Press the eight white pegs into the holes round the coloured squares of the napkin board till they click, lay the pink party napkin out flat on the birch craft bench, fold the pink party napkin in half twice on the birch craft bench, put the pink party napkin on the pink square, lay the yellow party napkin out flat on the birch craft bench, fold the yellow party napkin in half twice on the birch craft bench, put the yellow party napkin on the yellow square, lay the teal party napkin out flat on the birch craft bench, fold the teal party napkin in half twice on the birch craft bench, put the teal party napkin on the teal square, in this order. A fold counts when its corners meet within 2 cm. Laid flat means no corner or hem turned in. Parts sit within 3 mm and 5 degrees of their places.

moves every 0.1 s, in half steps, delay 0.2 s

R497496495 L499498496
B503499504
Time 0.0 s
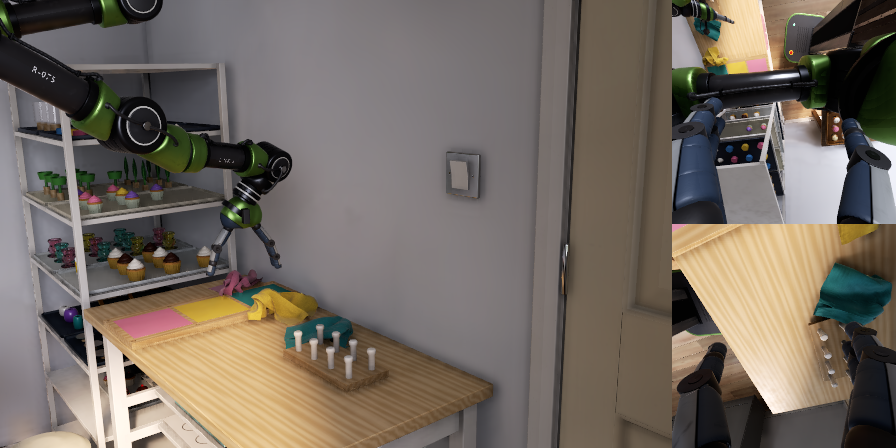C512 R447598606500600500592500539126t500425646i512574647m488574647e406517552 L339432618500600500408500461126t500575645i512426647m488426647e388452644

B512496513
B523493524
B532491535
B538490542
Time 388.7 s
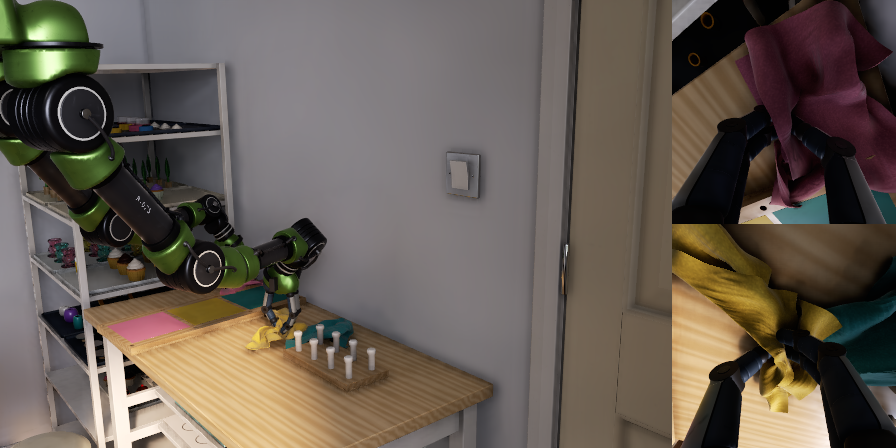C512 R464645634499600502592501461000t500486647i512500645m488507647e428584557 L416646731490599512599510503000t500508645i512496646m488497646e358583650

R509506475
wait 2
R509506475 L486494518
hold
R509506473
hold
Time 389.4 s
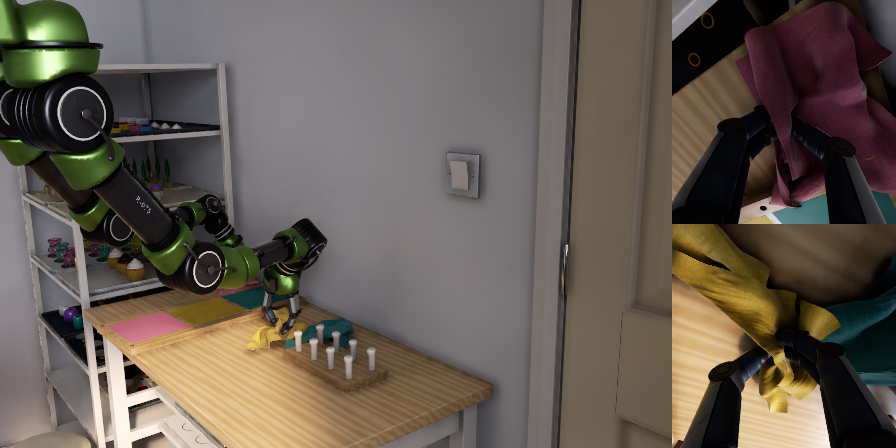C512 R465645634499600502592501461000t500486648i512499645m488506647e428584557 L416646731490599512599510503000t500508645i512496646m488497646e358582650

hold
R509506475
R509506473
L486494520
hold
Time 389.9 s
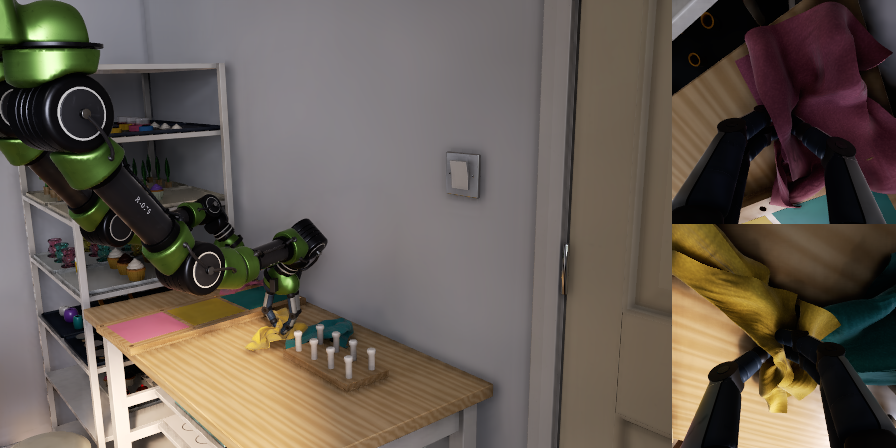C512 R465645633499600502592501461000t500485648i512499645m488506647e428584557 L416646731490599512599510503000t500508645i512496646m488497646e358583650

R511504474
hold
R511506474 L487494522
R509506473
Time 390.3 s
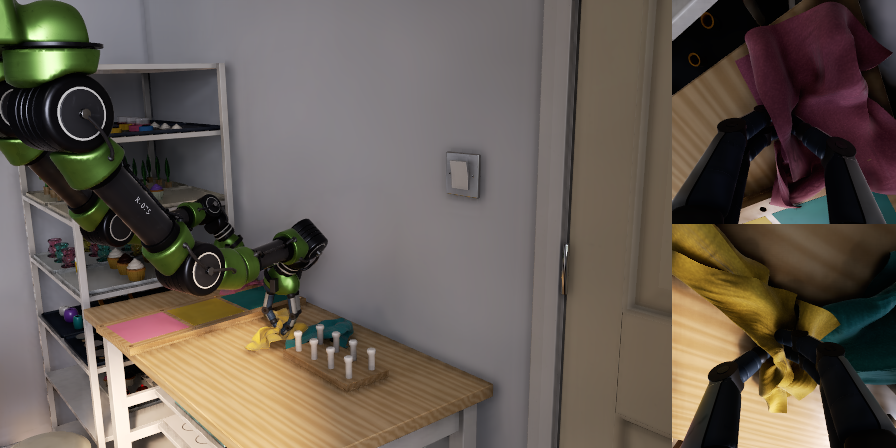C512 R465645633499600502592501461000t500485648i512498645m488506647e428584556 L416646731490599512599510503000t500508645i512496646m488497646e358583650

hold
R511504474
R511504474
R511506474 L486494520
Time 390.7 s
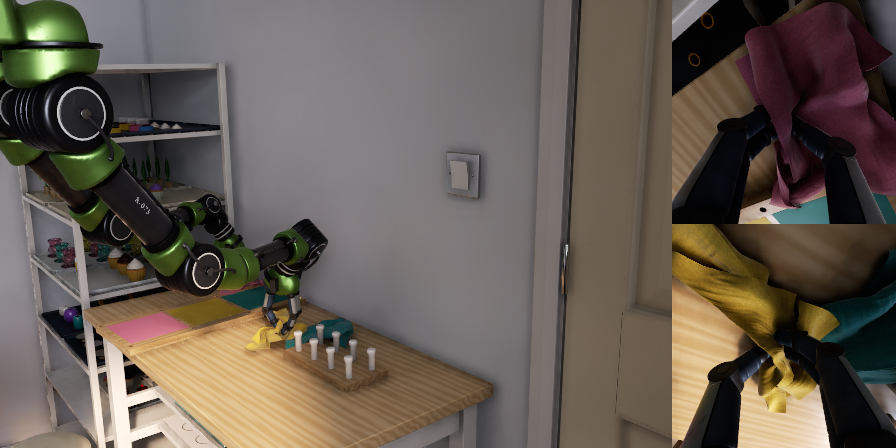C512 R465645633499600502592501461000t500485648i512498645m488506647e428584556 L416646731490599512599510503000t500508645i512496646m488497646e358582650

R509506473
R510506471
hold
R512506472
L486494522
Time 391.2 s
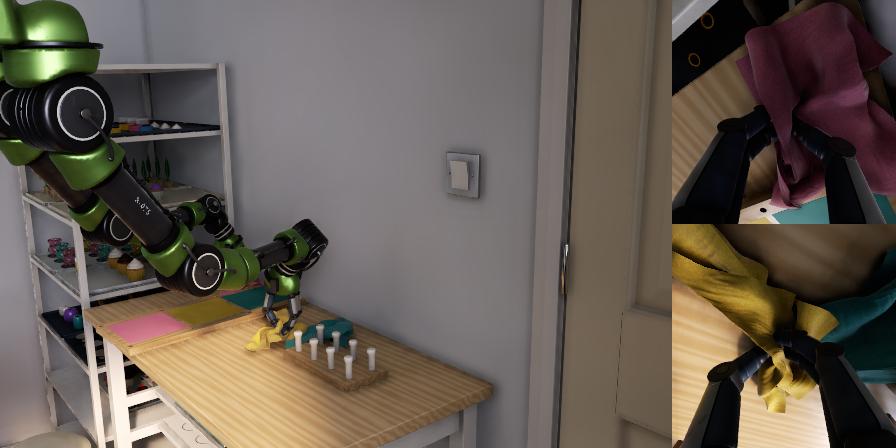C512 R465645632499600502592501461000t500484648i512497644m488505647e428585556 L416646731490599512599510503000t500508645i512496646m488497646e358582650

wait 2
R509506473
R510506471
hold
R512506472
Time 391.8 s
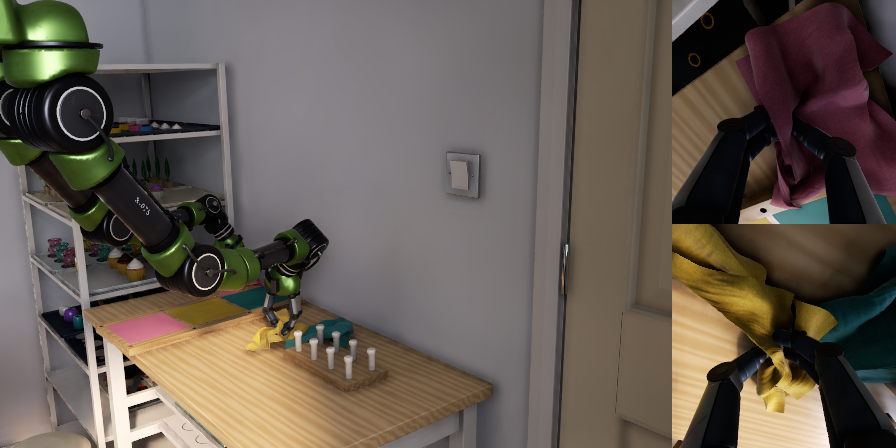C512 R465645632499600502592502461000t500484648i512496644m488505647e428585556 L416646731490599512599510503000t500508645i512496646m488498646e358582650

R512506472
R512504472
hold
R510506471 L485494524
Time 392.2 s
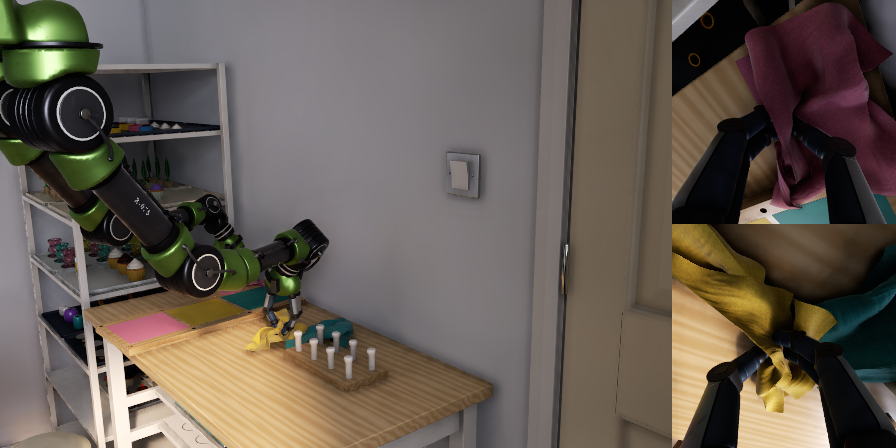C512 R466645632499600502592502461000t500483648i512496643m488504647e428585555 L416646731490599512599510503000t500508645i512496646m488498646e358582650

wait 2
R512508472i500484489
hold
R512506470
hold
R510506469 L485494524
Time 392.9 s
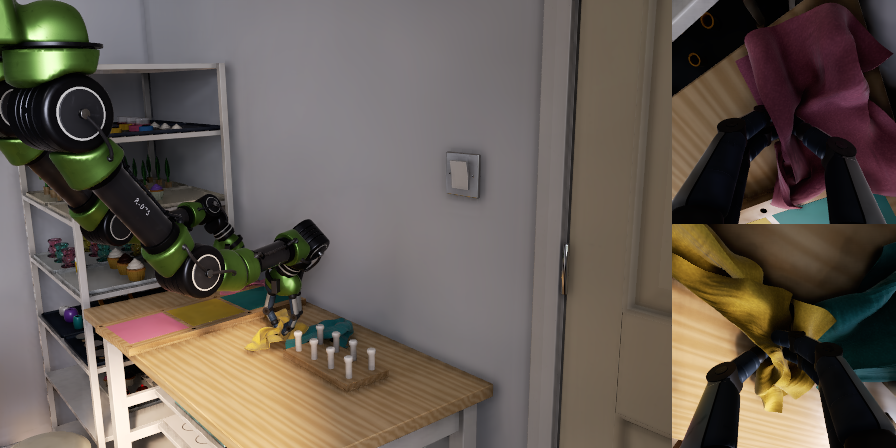C512 R466645631499600503592502461000t500483648i512495643m488504646e428585555 L416646731490599512599510503000t500508645i512496646m488498646e358582650

hold
L485494526
R510506469
hold
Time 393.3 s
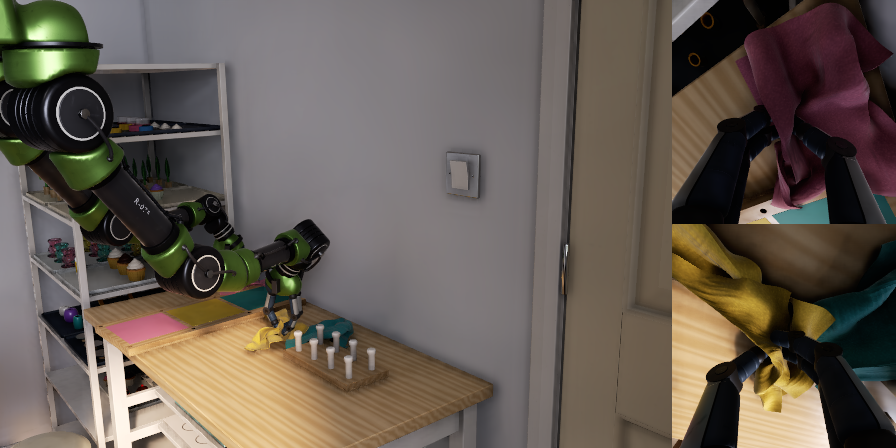C512 R466645631499600503592502461000t500482648i512494642m488503646e428585555 L416646731490599512599510503000t500508645i512496646m488498646e358582650

R510506469
Rt500546472
R512508470m500477486
L483494525
hold
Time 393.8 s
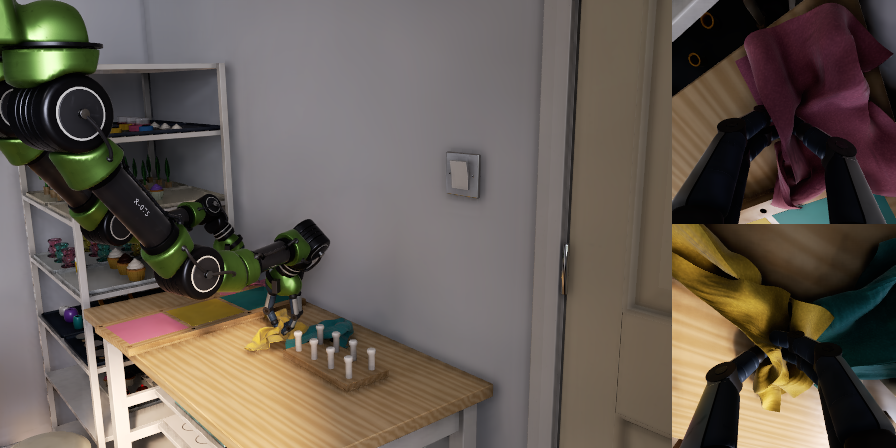C512 R466644630499600503592502461000t500481649i512494642m488502646e428585555 L416646731490599512599510503000t500508645i512496646m488498646e358582651

R510508471
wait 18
R510508469
hold
hold
R510508469
R511508467
hold
hold
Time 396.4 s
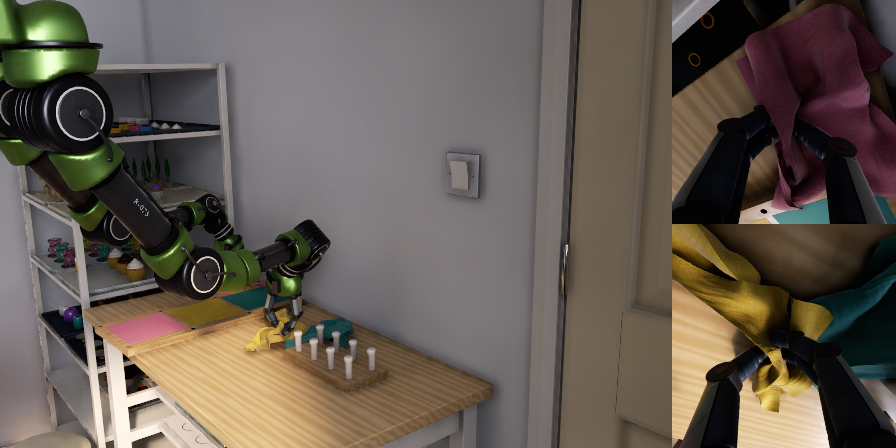C512 R466645630499600503592502461000t500481649i512493642m488502646e428586554 L416646731490599512600510503000t500509645i512496646m488498646e358582651

hold
hold
hold
R508504481
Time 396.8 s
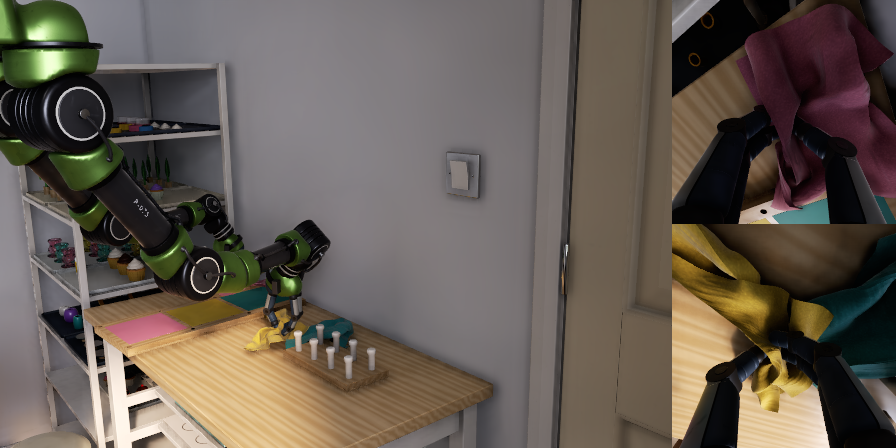C512 R467645629499600502592501460000t500482649i512494642m488502645e428586554 L415646732490599512599510503000t500508645i512497646m488497646e358582651

hold
R508506481
R508506479
hold
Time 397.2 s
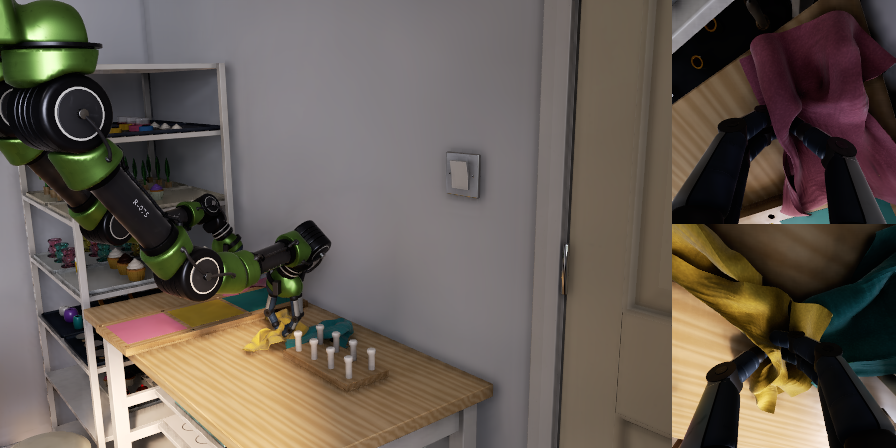C512 R467645628499600502592501461000t500482649i512494642m488502645e428586554 L415645732490599512599510503000t500508645i512497646m488497646e358582651

hold
R509504477
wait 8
L490496518
L490496520
hold
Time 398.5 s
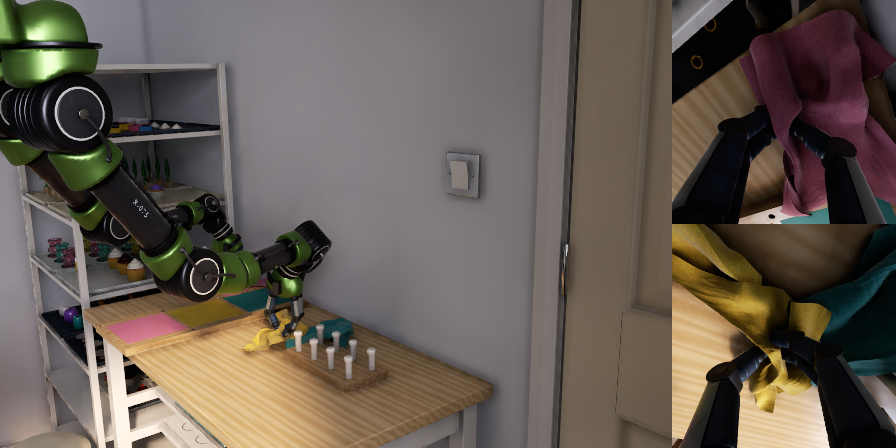C512 R467645628499600502592501461000t500482649i512494642m488502645e428586553 L415645732490599512599510503000t500508645i512497646m488497646e358582651

L490496520
L490496520
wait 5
R509506477
hold
R511506478
R511504476
hold
hold
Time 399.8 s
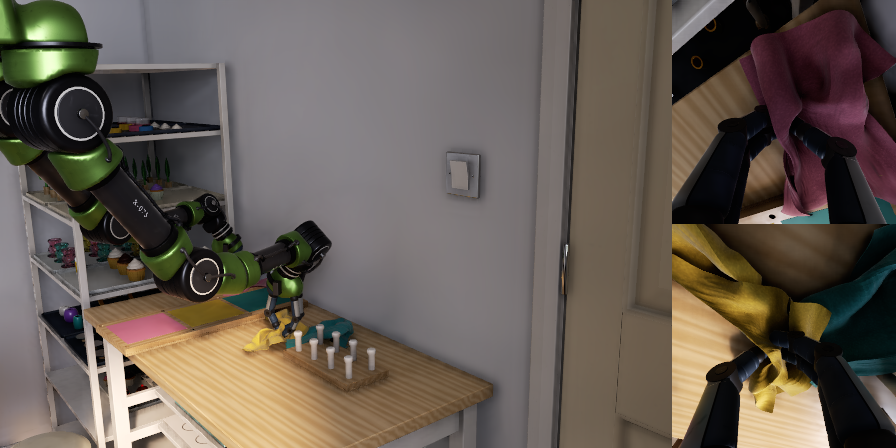C512 R467645628499600502592502461000t500482649i512494642m488502645e428586553 L415646732490599512600510503000t500508645i512497646m488498646e358582651

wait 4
R511506476
hold
R511504474
hold
R511506474
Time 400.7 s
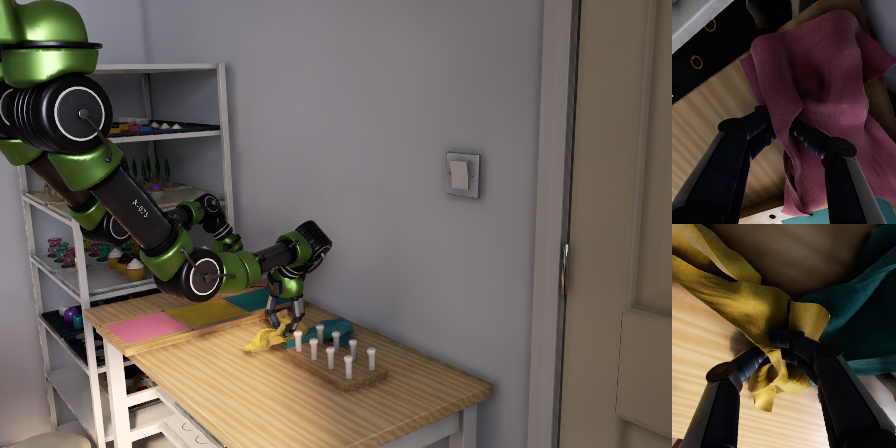C512 R467645628499600502592502461000t500481649i512494642m488502645e428586553 L415645732490599512600510503000t500508645i512497646m488497646e358582651

R511506474
hold
R509506473
hold
hold
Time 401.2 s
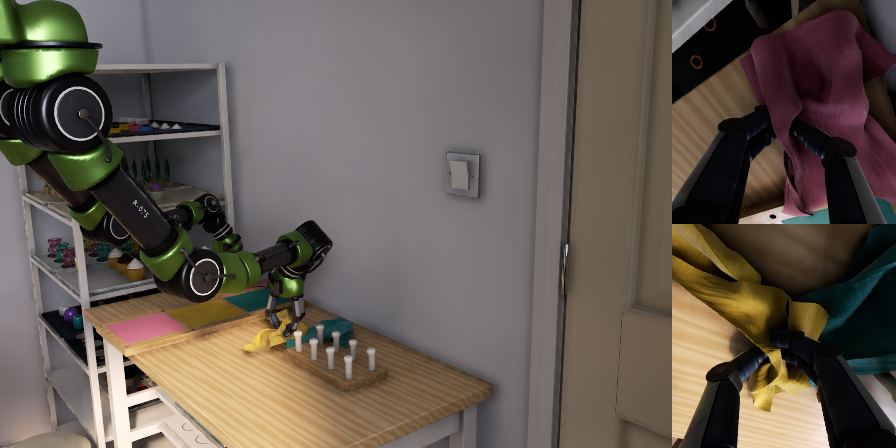C512 R468645627499600503592502461000t500481649i512493642m488502645e428586553 L415645732490599512600510502000t500508645i512497646m488497646e358582651

hold
L489496522
L489496524
hold
L489496526
hold
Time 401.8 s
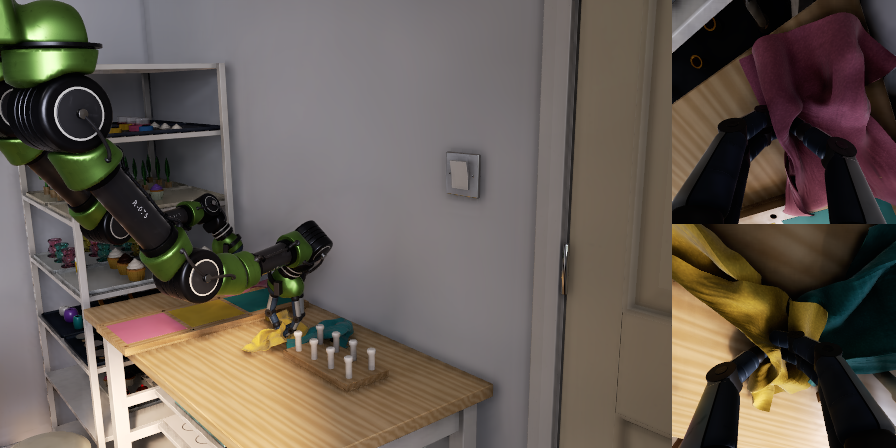C512 R468645627499600503592502461000t500481649i512493642m488502645e428587553 L415645732490599511600510503000t500508645i512497646m488498646e358582651

L486496528
hold
L487496526
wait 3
R509506473
hold
R510506471
Ri500486491
R512506472
hold
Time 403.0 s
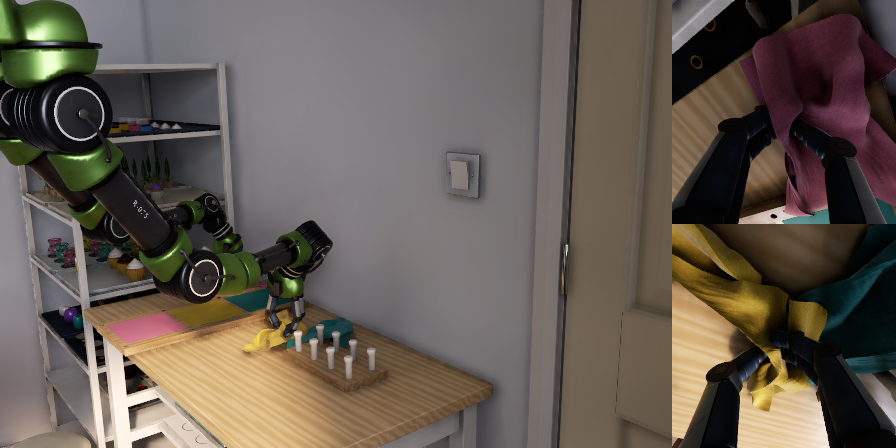C512 R468644627499600503592502461000t500481649i512493642m488502645e428587552 L415645733490599511600509503000t500508645i512497646m488498646e358581652

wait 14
R510506471
R512506470
R512508470
L487496526508498502500
R512508470
R512508468
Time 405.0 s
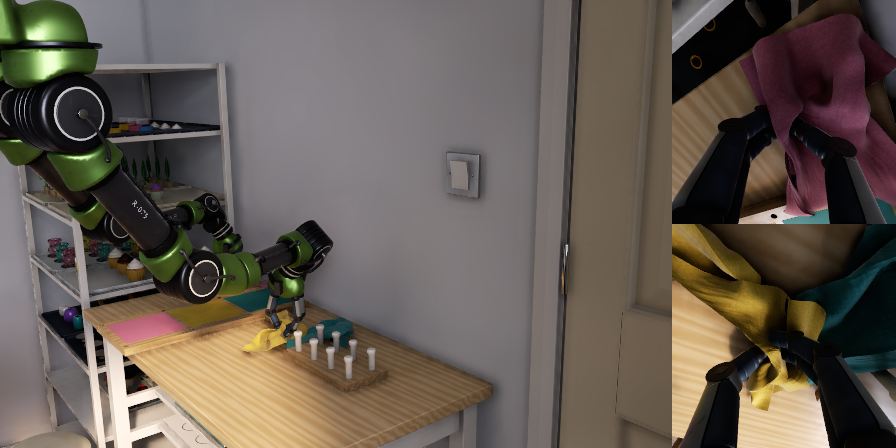C512 R468644626499600503592502461000t500481649i512493642m488502645e428587552 L415645732490599511600509503000t500508645i512497646m488498646e358581652

hold
hold
hold
hold
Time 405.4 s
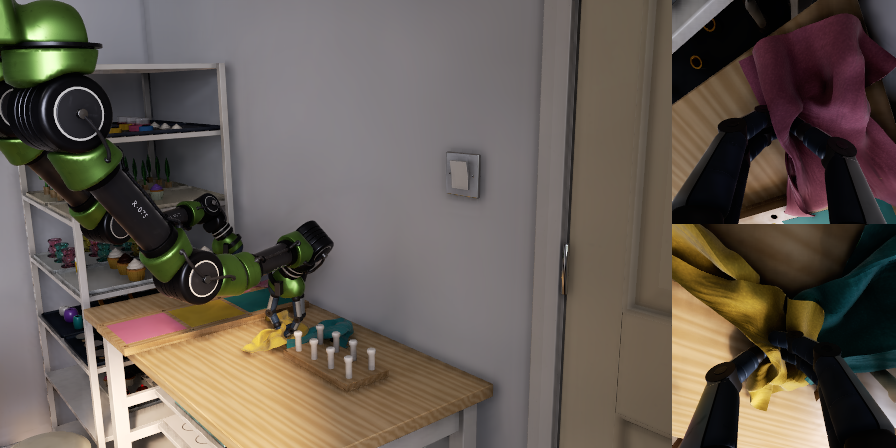C512 R468644626499600503592502461000t500481649i512493641m488501645e428587552 L415645732490599511600509502000t500508645i512497646m488498646e358581652

hold
R512508470
R512508468
hold
R513508466
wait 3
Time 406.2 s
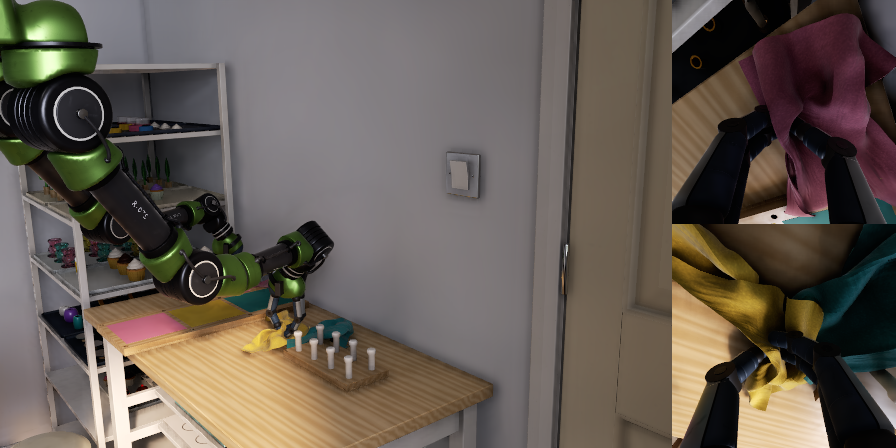C512 R468644626499600503592502461000t500480649i512492641m488501645e428587552 L415645732490599511600509502000t500508645i512497646m488498646e358581652

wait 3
R512508468
R513508466
hold
R513508466
R513508466
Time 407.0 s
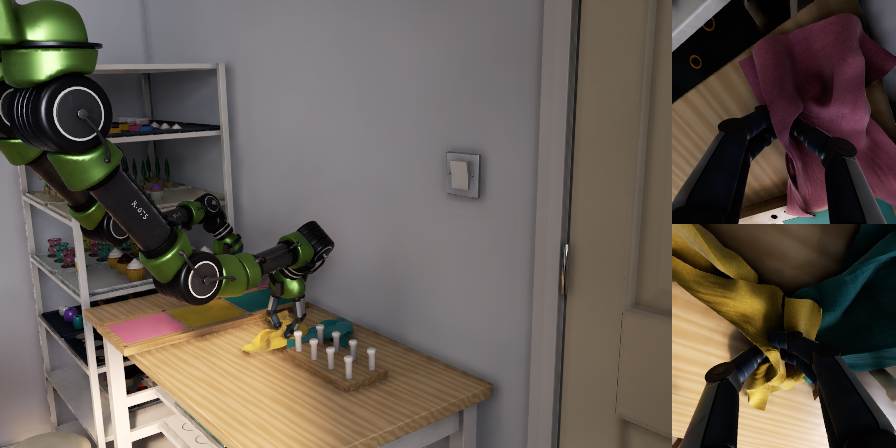C512 R469644625499600503592502461000t500480649i512492641m488500645e428587551 L415645732490599511600509502000t500508645i512497646m488498646e358582652

R513508464
hold
hold
hold
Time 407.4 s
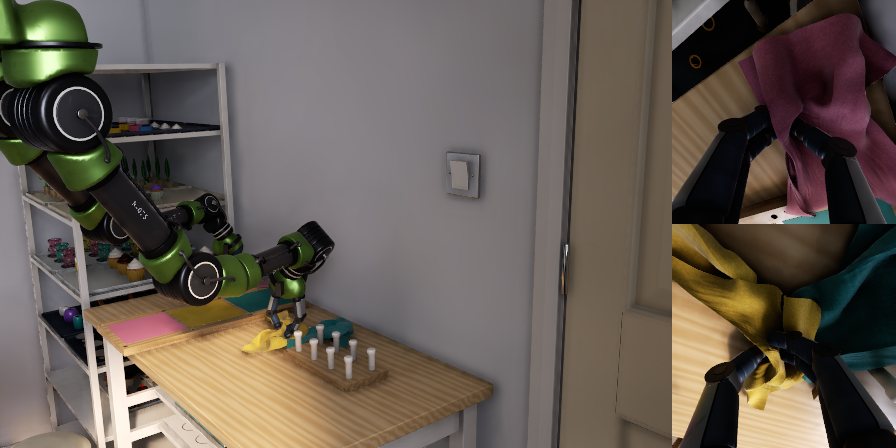C512 R469644625499600503592502461000t500479649i512491641m488500645e428587551 L415645732491599511600509502000t500508645i512497646m488498646e358582651

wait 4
R513508466
R513510464
hold
R513510464
R513508464
hold
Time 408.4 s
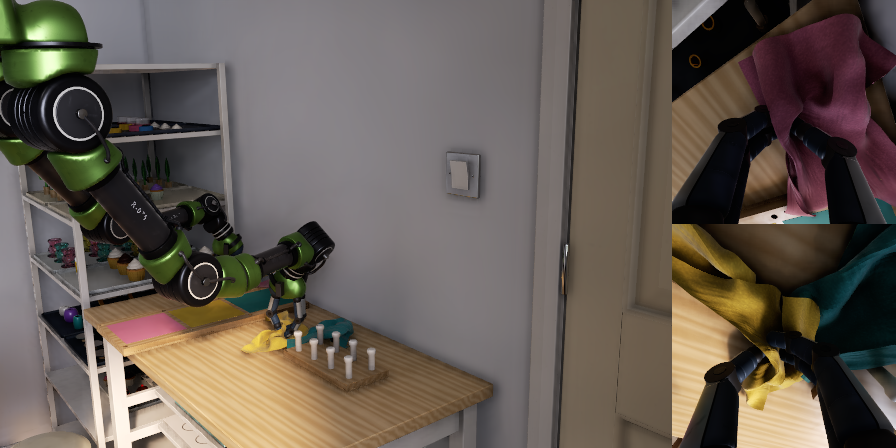C512 R469644625499600504592502461000t500479649i512491640m488499645e428588551 L415645732491599511600509502000t500508645i512497646m488498646e358582651

hold
hold
hold
hold
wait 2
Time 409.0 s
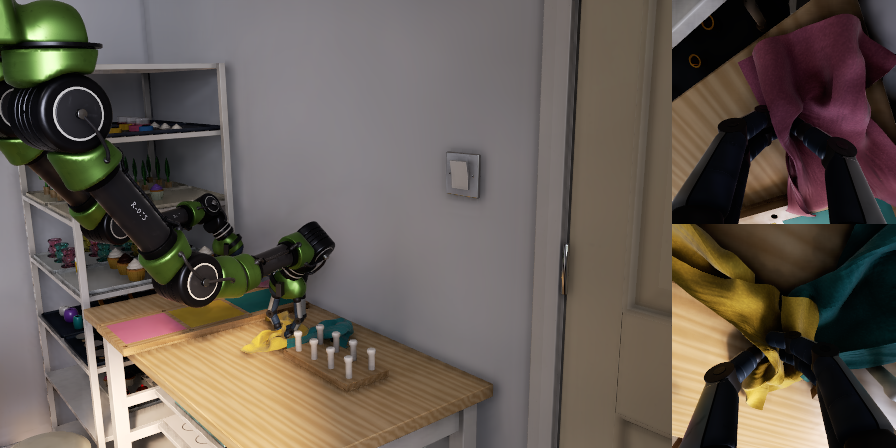C512 R469644624499600504592502460000t500478649i512490640m488499644e428588550 L415645732491599511600509502000t500508645i512497646m488498646e358582651

R513508464
hold
R514508462
hold
R516510462
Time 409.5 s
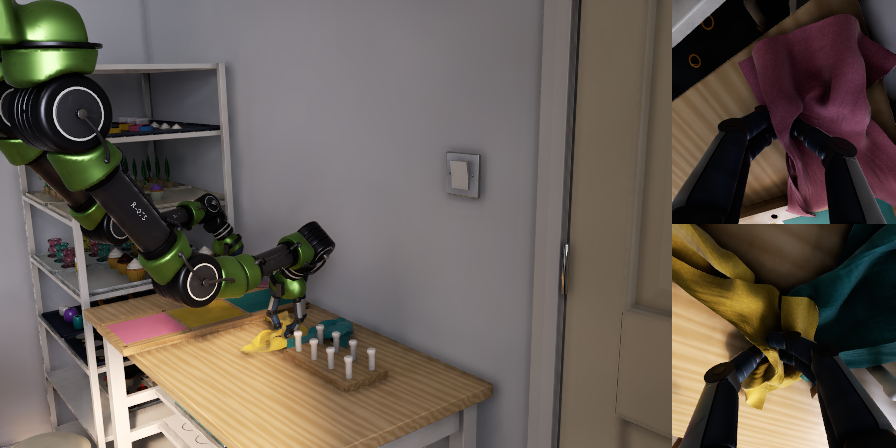C512 R469644624499600504592502460000t500478649i512490640m488499644e428588550 L415645732491599511600509502000t500509645i512497646m488498646e358582651

Ri500490493
hold
hold
hold
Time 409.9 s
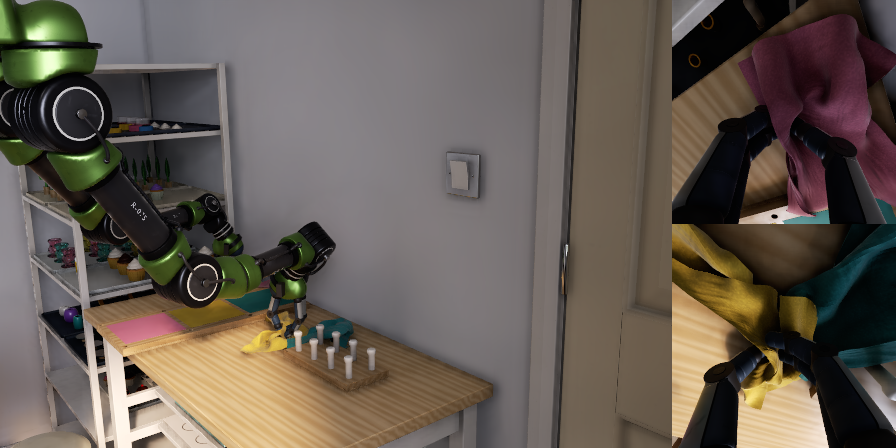C512 R469644624499600504592502460000t500477650i512489640m488498644e428588550 L415645732491599511600509502000t500509645i512497646m488498646e358582651

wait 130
R509508473
R505506483
R502504492
R498500502i500491494m500485490
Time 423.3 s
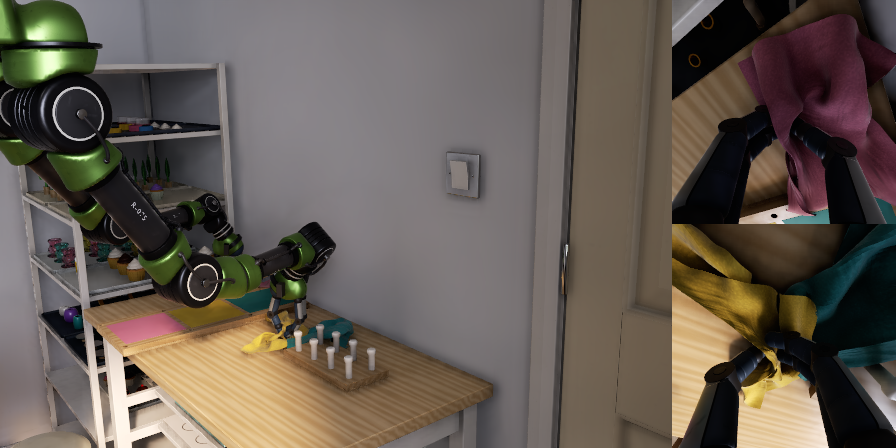C512 R470645623499600503592502460000t500479649i512489639m488495642e428588550 L415645732490599512600509502000t500509645i512497645m488498646e358582651

R497500505
R495500507
R494500509
R494498509
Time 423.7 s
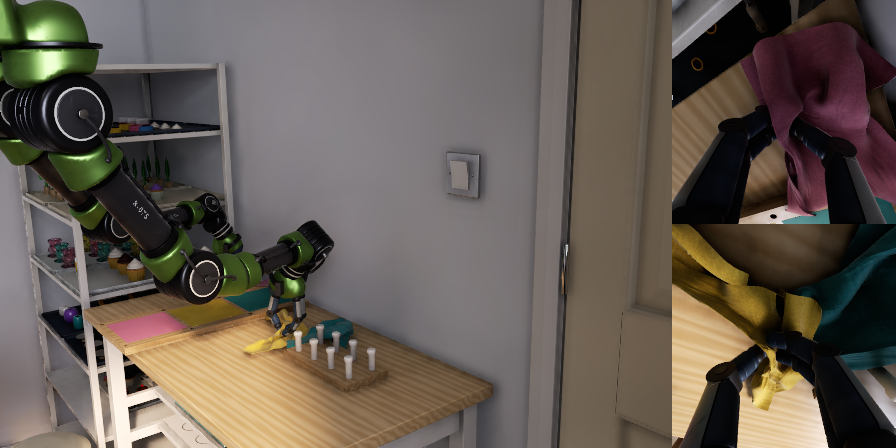C512 R468644626500600501592501460000t500481649i512491639m488496643e428587552 L415645733490599512600510503000t500508645i512497645m488498646e358581652

R497498504 Li500523486
hold
hold
hold
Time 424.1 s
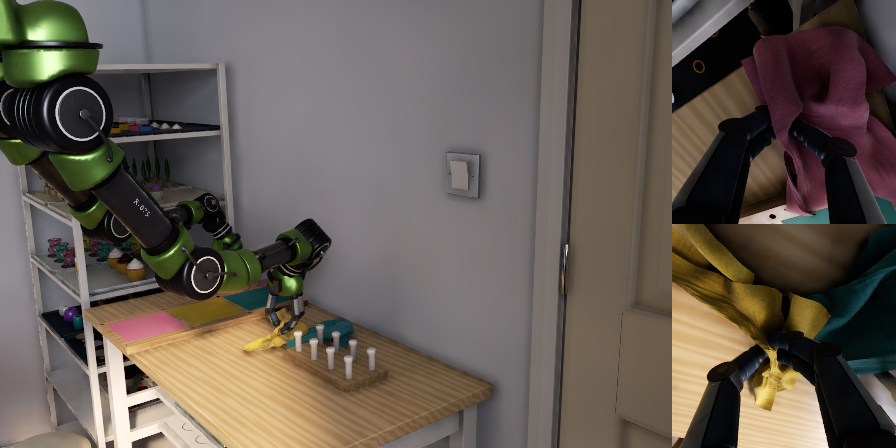C512 R467644629500600501592500460000t500482649i512492639m488496643e428586554 L414645734490599513599510503000t500508645i512497645m488498646e358581652

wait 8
R502500492
R499498494498502500500
R497494495
R495490497498504500500
R495490497498504500500
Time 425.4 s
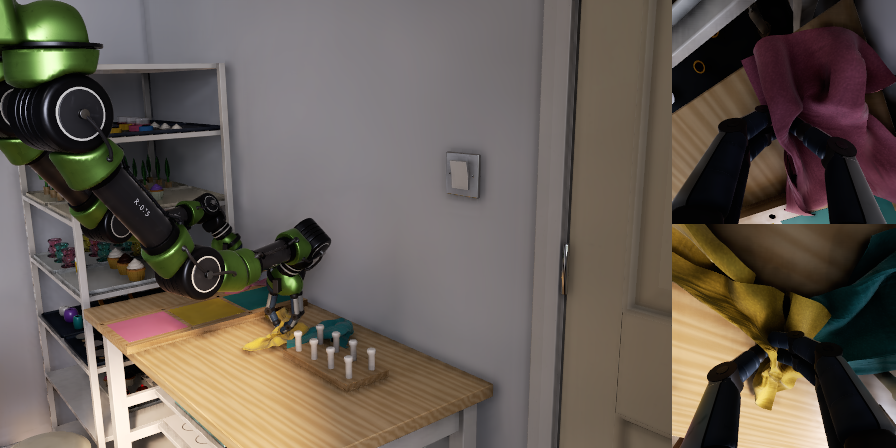C512 R467644629500600500592500460000t500482649i512492639m488496643e428585554 L414645735490599513599510503000t500508645i512497645m488498646e358581652

R494488499500506500500
R494488499500506500500
R494488501
R494488501498504500500
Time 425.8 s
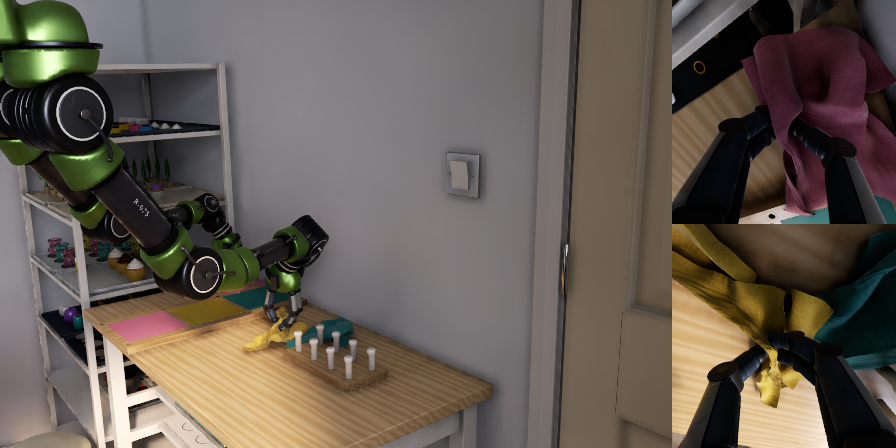C512 R466642630500600500590500457000t500482649i512493640m488497643e428586555 L414645735490599513599510503000t500508645i512497645m488498646e358581652

R494488501500506500500
R493488503500506500500
R493488503500506500500
R493488503
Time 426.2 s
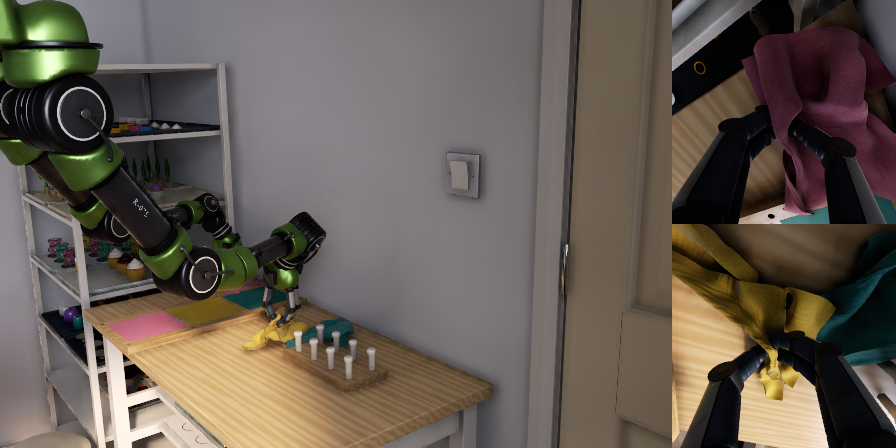C512 R465640631500600500589500455000t500483649i512493640m488497643e427586555 L414645735490599514599510503000t500508645i512497645m488498646e358581652

R493486503500504500500
R493486503500506500500
R493486503500506500500
R491488504500506500500
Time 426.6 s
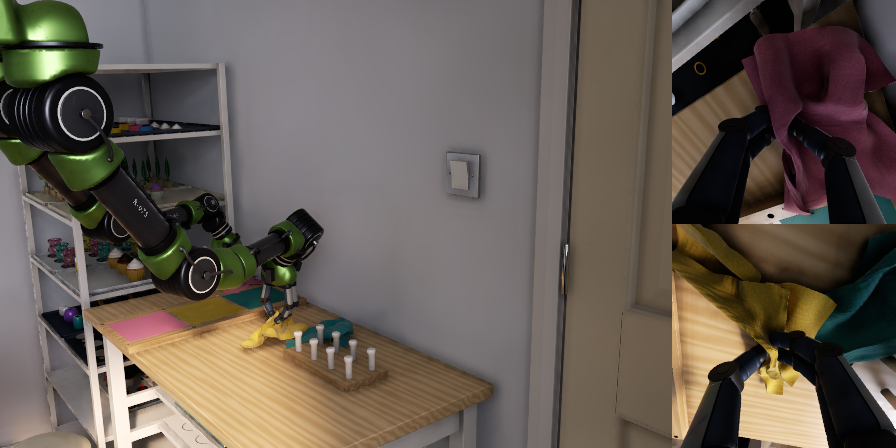C512 R463639632500600500588500453000t500483649i512493640m488497643e426586555 L414645735490599514599510503000t500508645i512497645m488498646e358581652

R491488504
R491488504500504500500
R493486505500504500500
R493486505500506500500
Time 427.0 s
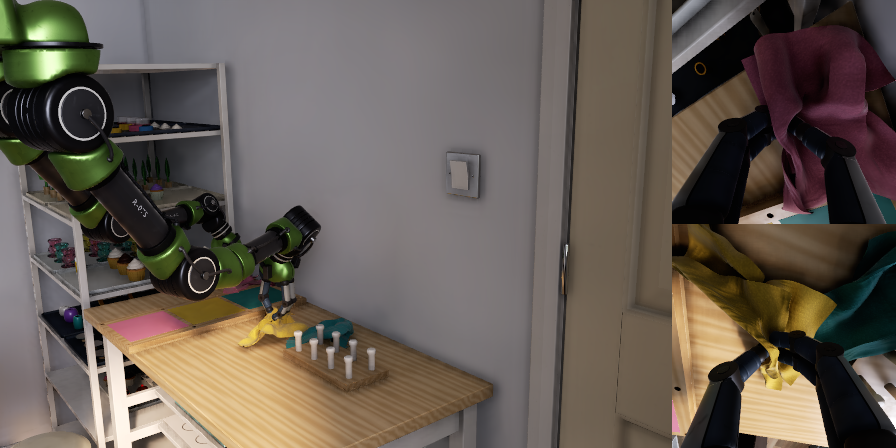C512 R462637633500600500587500450000t500483649i512494640m488497643e426586555 L413645735490599514599510504000t500507645i512497645m488498646e358581653

R493486505500506500500
R493486505500506500500
R493488505
R493486505500504500500
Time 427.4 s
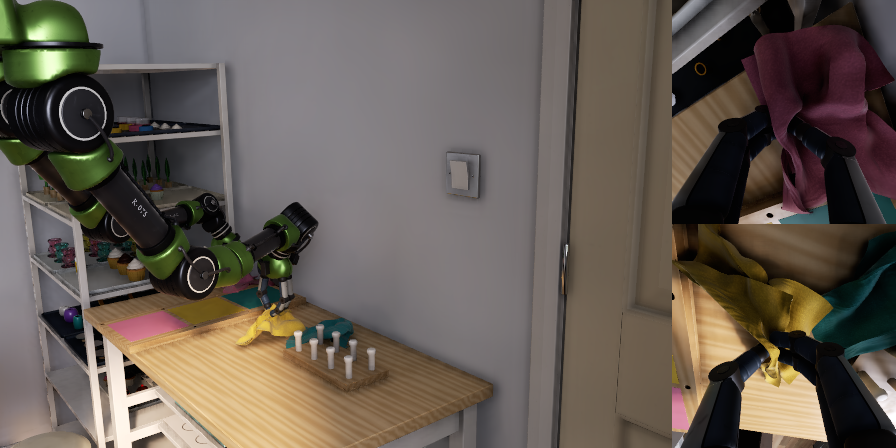C512 R461635635500600499585500448000t500483649i512494640m488497643e425586556 L413645736490598514599510504000t500507645i512497645m488498646e358581653

R493486505500506500500
R493486505
R493488505500506500500
R493488507
